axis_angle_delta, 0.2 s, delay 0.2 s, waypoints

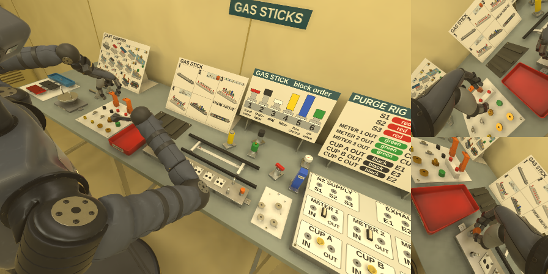R 435 145 917, 1 0 -100, 72 70 1, 10, tips 15 35 124, 23 60 125, 6 59 125, -10 42 56, -22 42 51. L 400 391 1034, -1 0 -100, -100 0 1, 43, tips 15 -18 125, 23 -76 126, 6 -75 125, -10 -40 66, -21 -39 59. Base. Camera 117 -455 1520, 56 49 -66, 71 -70 8

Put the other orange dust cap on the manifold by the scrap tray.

right position: -0.2 -0.2 -1.0; gripper: 0.0; thumb: 0.0 1.0 -0.3; index: 0.0 -0.4 -0.1; middle: 0.0 -0.5 -0.3; ring: 0.0 -0.1 0.0; little: 0.1 0.0 0.0
left position: 0.0 0.0 0.0; rotation: -0.16 -0.31 -0.94 0.4; gripper: 4.3; thumb: -0.1 -0.1 0.0; index: 0.1 0.0 0.0; middle: 0.0 0.1 0.0; little: 0.0 0.0 0.0
base: 0.0 0.0 0.0
